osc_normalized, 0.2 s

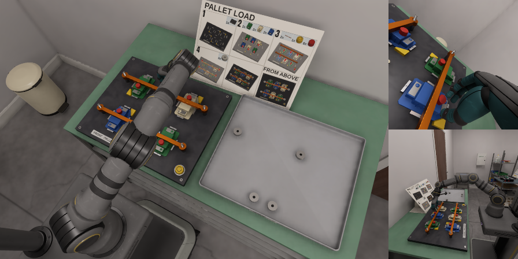R 593 76 95, 0 0 -100, 25 97 0, 19, tips 12 23 104, 20 55 105, 6 55 105. Base. Camera 162 -325 869, 36 26 -90, 47 -88 -7

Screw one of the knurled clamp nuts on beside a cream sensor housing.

[-0.029, -0.321, 0.038, -0.011, 0.001, -0.227, 0.44, 0.000, 0.000, 0.000, -0.001, 0.008, 0.000, 0.000, 0.000, 0.000, 0.000, 0.000, 0.000]
